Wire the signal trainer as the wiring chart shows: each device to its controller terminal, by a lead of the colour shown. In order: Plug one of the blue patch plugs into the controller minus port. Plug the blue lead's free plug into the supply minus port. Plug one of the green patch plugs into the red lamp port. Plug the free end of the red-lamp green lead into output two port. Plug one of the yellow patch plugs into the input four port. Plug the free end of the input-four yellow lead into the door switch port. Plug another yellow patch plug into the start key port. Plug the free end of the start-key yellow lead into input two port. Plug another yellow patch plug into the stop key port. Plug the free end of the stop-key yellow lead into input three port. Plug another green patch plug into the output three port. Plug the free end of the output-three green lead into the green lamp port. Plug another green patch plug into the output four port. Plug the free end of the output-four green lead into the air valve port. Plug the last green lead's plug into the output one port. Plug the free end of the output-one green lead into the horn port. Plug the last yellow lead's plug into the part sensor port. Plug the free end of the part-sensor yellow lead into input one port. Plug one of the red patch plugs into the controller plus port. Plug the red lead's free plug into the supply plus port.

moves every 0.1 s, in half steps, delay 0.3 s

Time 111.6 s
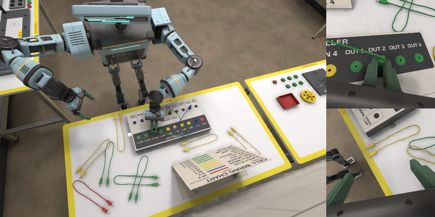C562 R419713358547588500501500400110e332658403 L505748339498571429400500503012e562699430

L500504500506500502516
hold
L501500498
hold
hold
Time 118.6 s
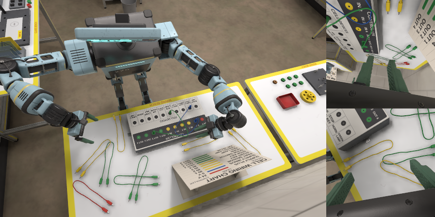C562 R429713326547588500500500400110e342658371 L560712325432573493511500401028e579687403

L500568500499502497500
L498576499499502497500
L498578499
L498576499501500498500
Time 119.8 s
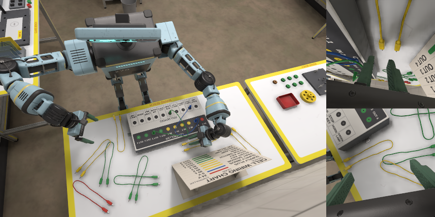C562 R429714326547588500500500400110e342658371 L558751325434575494510500400026e578706404

L500500500
hold
L500502500
L496508501
L492516499501502498500
L490522499
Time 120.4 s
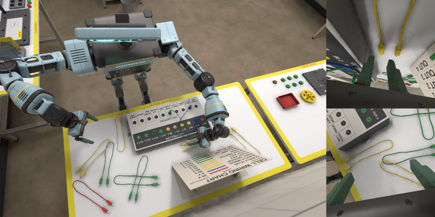C562 R429714326547588500500500400110e342658371 L558753326434575494510500400026e578706404

L488524498
L485524500
L485522500
L488518498
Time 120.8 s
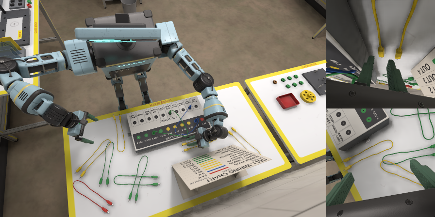C562 R429714326547588500500500400110e342658371 L556757325435576494509500400026e576708404

L490514499
L494510498
L496506499
hold
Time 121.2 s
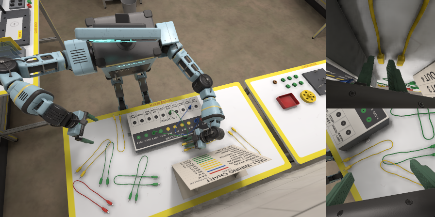C562 R429714326547588500500500400110e342658371 L553761325435576495509500400026e575710404

hold
L502500501500500500474
hold
hold
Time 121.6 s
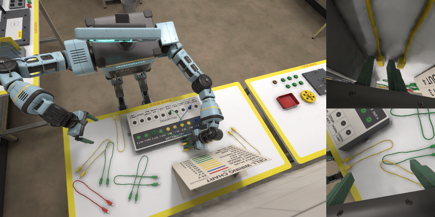C562 R429714326547588500500500400110e342658371 L552762325435576495509500400026e575711404

hold
hold
hold
L502488501
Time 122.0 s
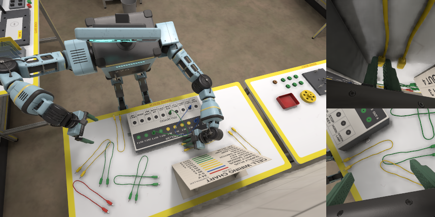C562 R429714326547588500500500400110e342658371 L553762325435576495509500400012e575711404

L504472501
L504456499
L506448502
L507438504497502497500
L504432506496504494500
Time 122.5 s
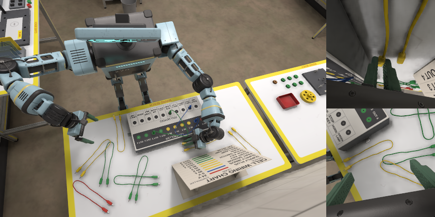C562 R429714326547588500500500400110e342658371 L553758325435576494509500400012e576710404

L499440508492510487500
L494452513488516479500
L491464516487518475500
L489470515485518474500
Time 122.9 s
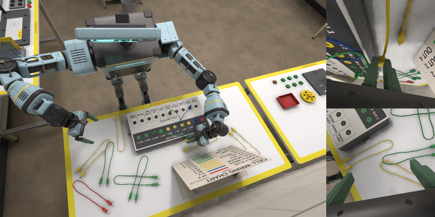C562 R429714326547588500500500400110e342658371 L554745326438578494507497400012e580704406

L489474513485516474500e518472516
L489476513487516475500
L489476513487518475500
L489476513485518474500
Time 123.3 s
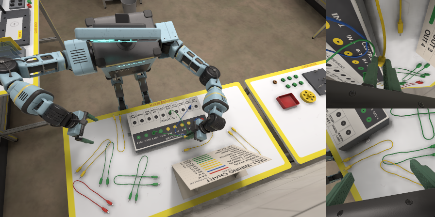C562 R429714326547588500500500400110e342658371 L552737329452588492492486401012e584698410

L489476513485516476500
L487476513486516477500
L487478513487518475500
L487478513485518474500
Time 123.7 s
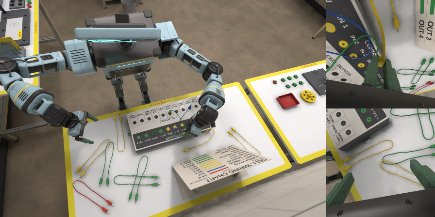C562 R429714326547588500500500400110e342658371 L550732332469594487476479405012e587693413

L487480513485516474500
L486482510487516475500
L486484512487516475500
L484486512485518474500
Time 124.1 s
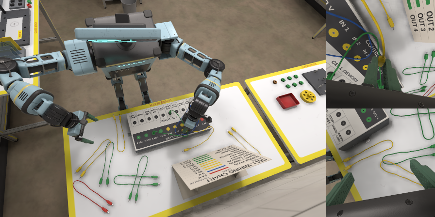C562 R429714326547588500500500400110e342658371 L547727335485597479460474412012e589689415

L484490512485518474500
L481494513487516475500
L479496512486516477500
L477500512485518476500
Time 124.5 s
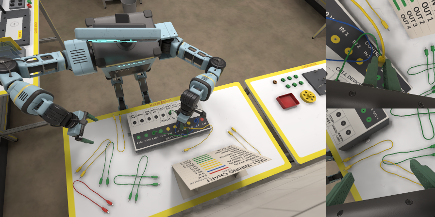C562 R429714326547588500500500400110e342658371 L544724338500595469444475421012e589686415

L477502512485516474500
L475504511485516474500
L474504510487518475500
L474504510487518475500
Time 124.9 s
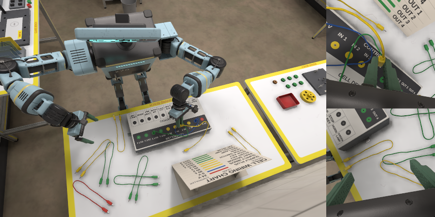C562 R429714326547588500500500400110e342658371 L539723340513590458430478432012e589684415

L473506512485516474500e490490486
L473508512485516474500
L473510512485516474500
L475516511486516477500
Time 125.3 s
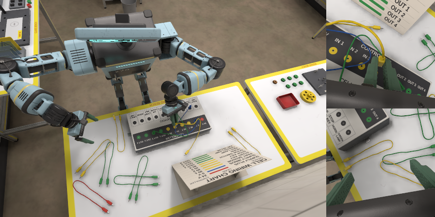C562 R429714326547588500500500400110e342658371 L534724343523581446418486444012e587684413

L478530510490514480500
L485544508493510483500
L490552505495506490500
L497552501
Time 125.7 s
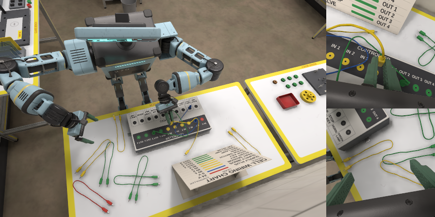C562 R429714326547588500500500400110e342658371 L528727345530569434411496455012e584683409

L500546500
L500536500
L500524500
L500514500
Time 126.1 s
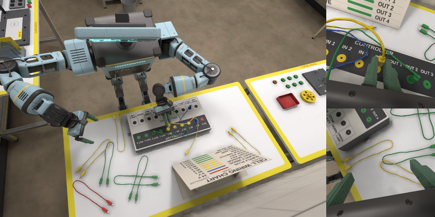C562 R429714326547588500500500400110e342658371 L527739346532565431409501458012e582690406

L500506500
hold
hold
hold
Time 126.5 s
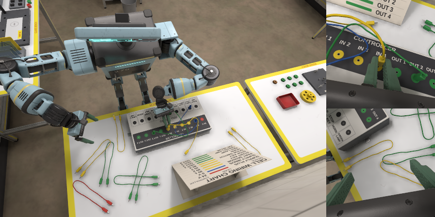C562 R429714326547588500500500400110e342658371 L526743346532565431409500459012e582692406

hold
L501504498
L503508499
L503508499
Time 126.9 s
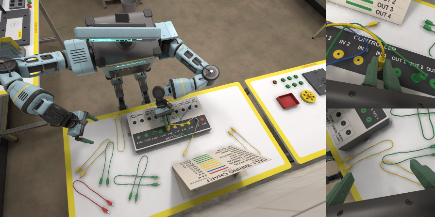C562 R429714326547588500500500400110e342658371 L526743346532565431409500459012e582693406

L500506500
L498506499
L500506500
L500506500
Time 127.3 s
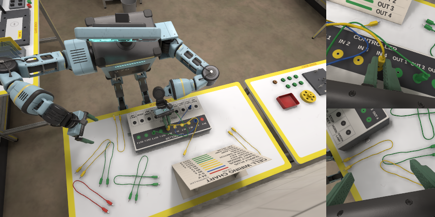C562 R429714326547588500500500400110e342658371 L527744346532565431409501458012e582693406

hold
hold
hold
hold
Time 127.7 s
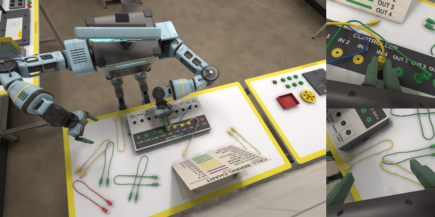C562 R429713326547588500500500400110e342658371 L527745346532565431409501458012e582694406

L500506500
L500510500
L501514498
L501516498
L501518498
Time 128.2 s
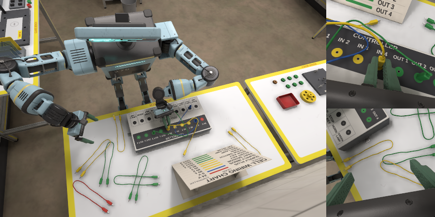C562 R429713326547588500500500400110e342658371 L527746346532565431409500458012e582694406

L501522498
L501522498
L501520498
hold
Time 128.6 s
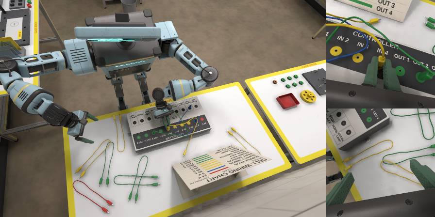C562 R429713326547588500500500400110e342658371 L527748346532565431409501458012e581695406

L501522498
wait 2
L503510499
L503500499503502503516
L503498499
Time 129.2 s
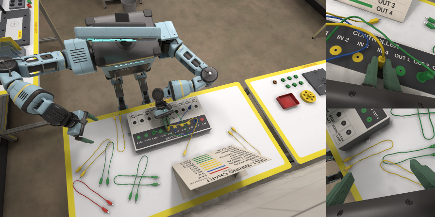C562 R429713326547588500500500400110e342658371 L527748346533564430409500458012e581696406

hold
hold
hold
hold
